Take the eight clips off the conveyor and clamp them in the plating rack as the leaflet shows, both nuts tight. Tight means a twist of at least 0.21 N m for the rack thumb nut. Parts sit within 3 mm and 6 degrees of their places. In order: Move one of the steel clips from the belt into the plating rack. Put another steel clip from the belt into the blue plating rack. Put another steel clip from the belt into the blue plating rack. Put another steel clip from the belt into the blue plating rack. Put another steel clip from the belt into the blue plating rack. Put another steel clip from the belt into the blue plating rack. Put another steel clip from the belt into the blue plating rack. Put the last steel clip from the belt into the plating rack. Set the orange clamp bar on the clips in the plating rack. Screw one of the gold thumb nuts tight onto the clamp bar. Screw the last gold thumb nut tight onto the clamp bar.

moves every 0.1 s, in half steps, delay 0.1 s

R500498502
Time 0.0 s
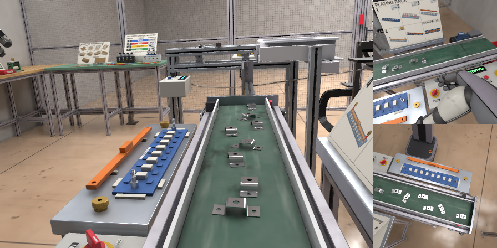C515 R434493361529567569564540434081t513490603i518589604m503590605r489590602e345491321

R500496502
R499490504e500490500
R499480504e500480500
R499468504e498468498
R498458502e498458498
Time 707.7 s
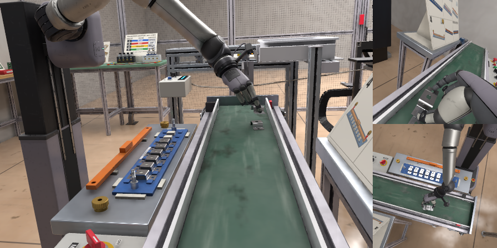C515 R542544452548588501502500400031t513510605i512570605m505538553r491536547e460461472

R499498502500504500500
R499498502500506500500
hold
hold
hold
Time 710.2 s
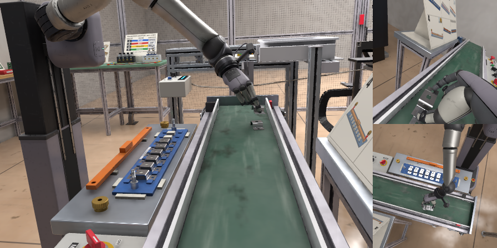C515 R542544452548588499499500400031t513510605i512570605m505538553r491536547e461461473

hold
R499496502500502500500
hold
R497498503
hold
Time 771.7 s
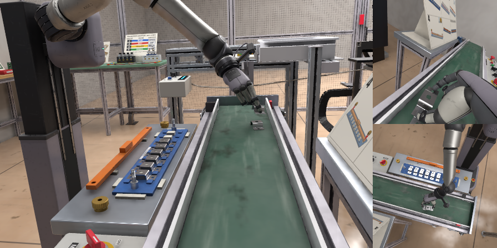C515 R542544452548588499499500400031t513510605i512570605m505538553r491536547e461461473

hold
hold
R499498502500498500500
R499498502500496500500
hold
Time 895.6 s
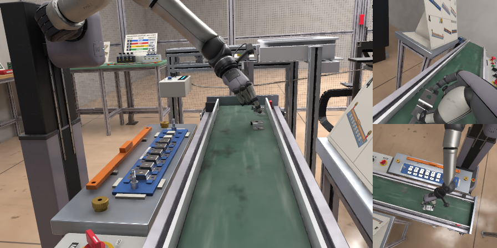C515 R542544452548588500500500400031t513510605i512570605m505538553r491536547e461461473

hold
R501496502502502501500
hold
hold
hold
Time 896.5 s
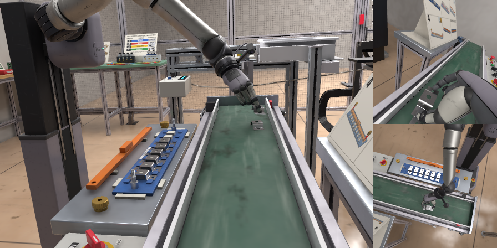C515 R542544452548588499498500400031t513510605i512570605m505538553r491536547e461461473

hold
R499496502500498500500
hold
hold
hold
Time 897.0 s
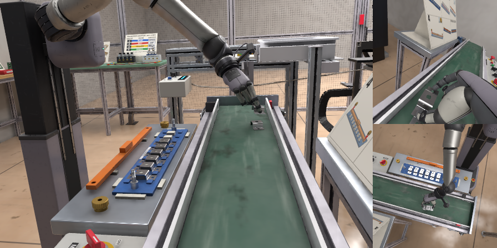C515 R542544452548588499499500400031t513510605i512570605m505538553r491536547e461461473

R497498503
hold
R497498503500498500500
hold
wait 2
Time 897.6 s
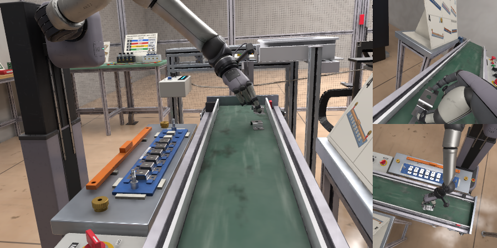C515 R542544452548588500500500400031t513510605i512570605m505538553r491536547e461461473

hold
R501496502498502499500
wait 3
R497498503
R497498503502500499500
hold
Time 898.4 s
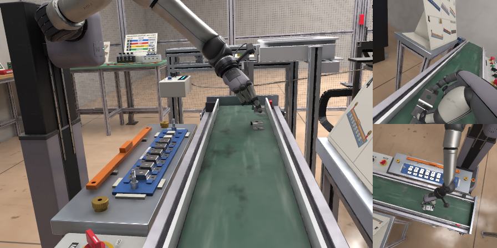C515 R542544452548588499499499400031t513510605i512570605m505538553r491536547e461461473

R499498502
hold
hold
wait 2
R499498502499500502500
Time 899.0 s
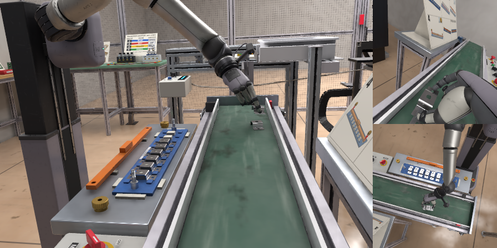C515 R542544452548588500499500400031t513510605i512570605m505538553r491536547e461461473

hold
hold
hold
R499496502499500498500
hold
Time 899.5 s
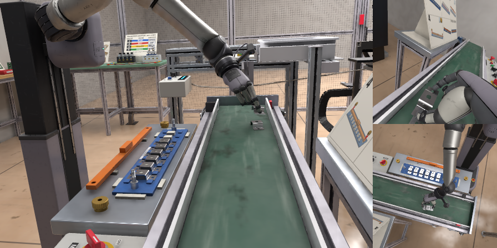C515 R542544452547588499499500400031t513510605i512570605m505538553r491536547e461461473

hold
hold
hold
R499496502502502499500
hold
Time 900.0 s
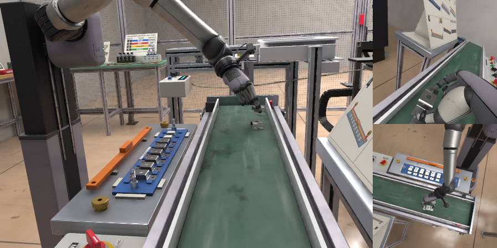C515 R542544452548588499499500400031t513510605i512570605m505538553r491536547e461461473

hold
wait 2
R497498503498498501500
hold
hold
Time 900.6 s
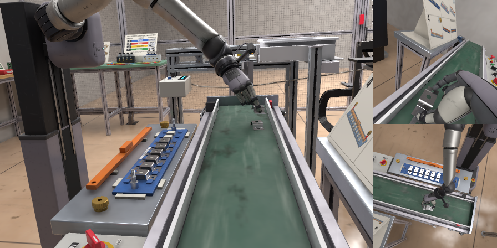C515 R542544452548588499498500400031t513510605i512570605m505538553r491536547e461461473

R499498502
hold
hold
R499498502500502500500
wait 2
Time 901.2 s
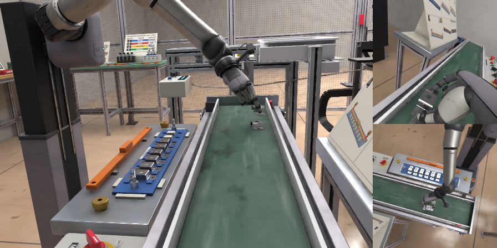C515 R542544452548588499499500400031t513510605i512570605m505538553r491536547e461461473

hold
R499498502499498498500
R499496502499496498500
hold
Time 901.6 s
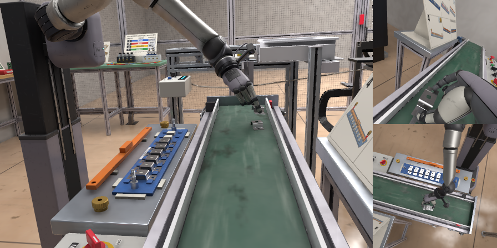C515 R542544453548588499499500400031t513510605i512570605m505538553r491536547e461461473

hold
R497498503
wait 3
R499498502500502500500
hold
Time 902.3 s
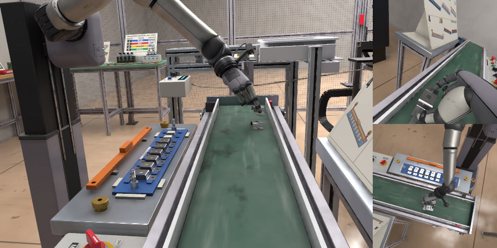C515 R542544453548588500500500400031t513510605i512570605m505538553r491536547e461461473

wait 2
R499496502
R501496502
R501496502501498502500
hold
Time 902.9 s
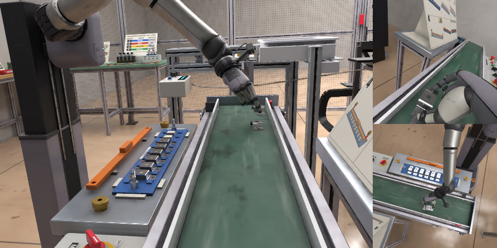C515 R542544452548588499499500400031t513510605i512570605m505538553r491536547e461461473

hold
hold
R496498501498500499500
hold
hold
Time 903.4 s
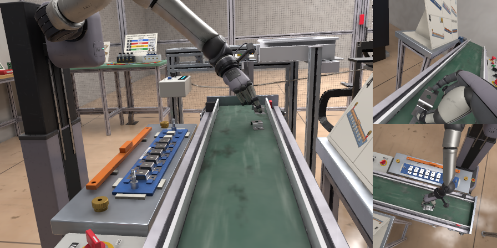C515 R542544452548588500500500400031t513510605i512570605m505538553r491536547e461461473

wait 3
R499496504
hold
hold
R499498502
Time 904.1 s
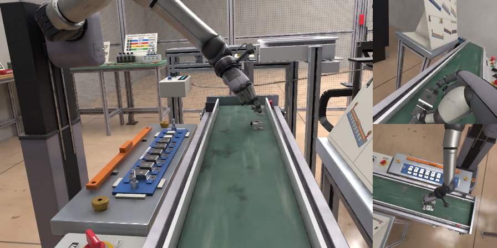C515 R542544453548588499500499400031t513510605i512570605m505538553r491536547e461461473

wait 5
R497498503502500499500
R496498501502502499500
hold
hold
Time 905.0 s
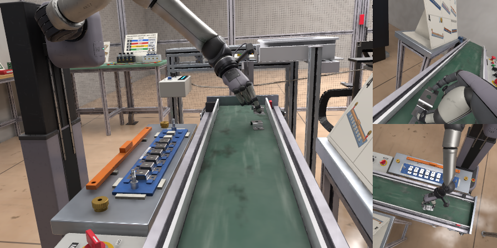C515 R542544452548588500499500400031t513510605i512570605m505538553r491536547e461461473

hold
R501496504500502500500
hold
R499498504498502501500
R499498502
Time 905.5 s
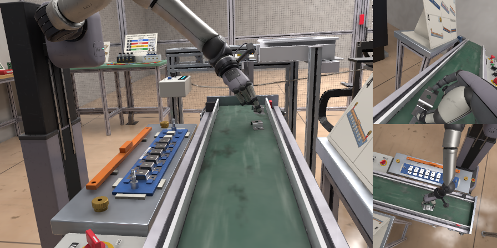C515 R542544452548588500498501400031t513510605i512570605m505538553r491536547e461461473

hold
hold
R499498502500498500500
hold
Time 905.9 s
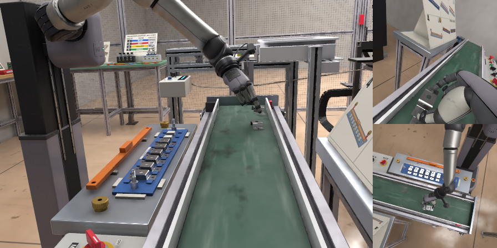C515 R542544452548588499498500400031t513510605i512570605m505538553r491536547e461462473

R499496502499498498500
R499496502499498498500
hold
hold
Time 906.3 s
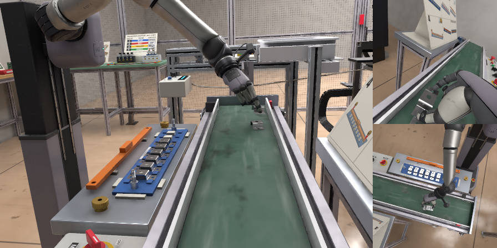C515 R542544452548588499499500400031t513510605i512570605m505538553r491536547e461461473

hold
hold
hold
R497496503
R497496503501500502500
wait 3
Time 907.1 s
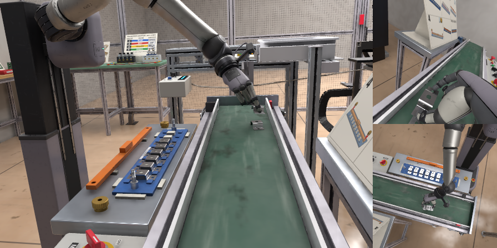C515 R542544453548588500499500400031t513510605i512570605m505538553r491536547e461461473

R499498502499502498500
hold
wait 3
R499498502500498500500
hold
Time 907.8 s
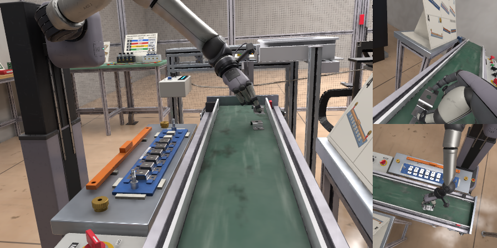C515 R542544452548588499498500400031t513510605i512570605m505538553r491536547e461461473

R498498501500498500500
hold
hold
hold
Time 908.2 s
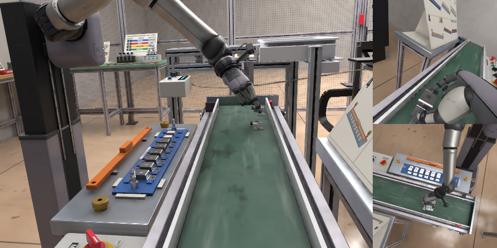C515 R542544452548588500500500400031t513510605i512570605m505538553r491536547e461461473

hold
R499496504
R499496504498502501500
hold
R499498502
hold
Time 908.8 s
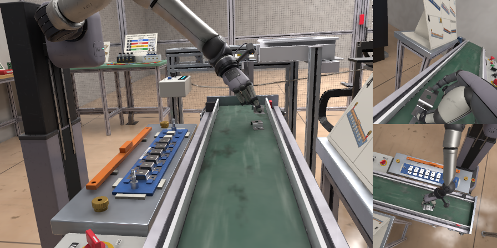C515 R542544453548588499499500400031t513510605i512570605m505538553r491536547e461461473

hold
hold
R499498502500498500500
hold
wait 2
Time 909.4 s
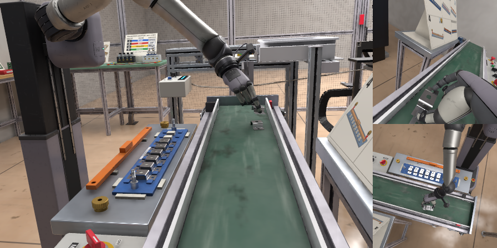C515 R542544452548588499500500400031t513510605i512570605m505538553r491536547e461461473

R497496503501504498500
hold
R499496502500504500500
R499498502
hold
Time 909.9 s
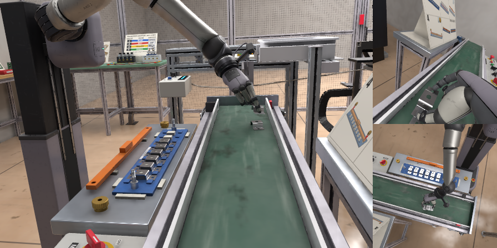C515 R542544452548588499498500400031t513510605i512570605m505538553r491536547e461461473

hold
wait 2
R499498502499498498500
hold
R499496502
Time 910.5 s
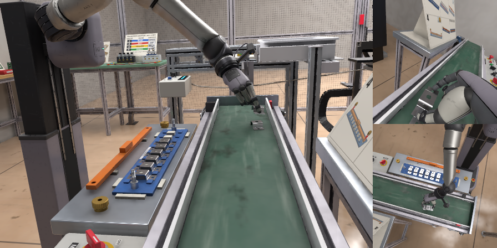C515 R542544452548588499498500400031t513510605i512570605m505538553r491536547e461461473

R499496502500500500500
hold
hold
R499498502500498500500
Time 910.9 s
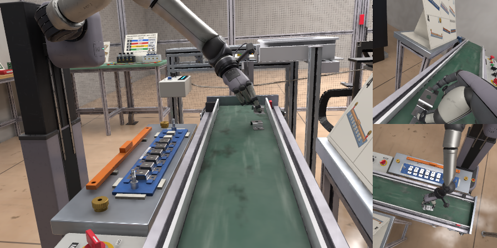C515 R542544452548588499498500400031t513510605i512570605m505538553r491536547e461461473

hold
R499498502500498500500
hold
hold
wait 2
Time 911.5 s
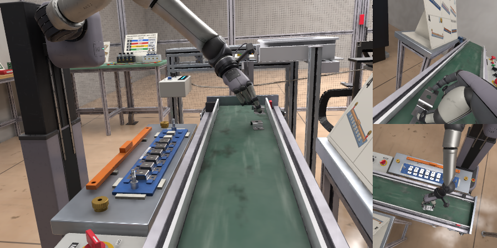C515 R542544453548588500499500400031t513510605i512570605m505538553r491536547e461461473

R496496501498498501500
hold
hold
R499498502500500500500
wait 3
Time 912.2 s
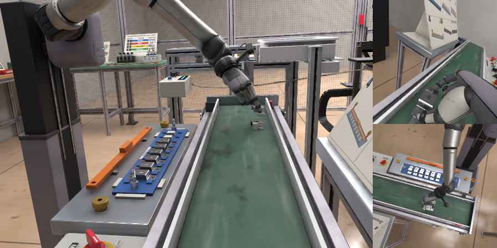C515 R542544452548588500500500400031t513510605i512570605m505538553r491536547e461461473

R499498504
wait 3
R499498502500502500500
hold
hold
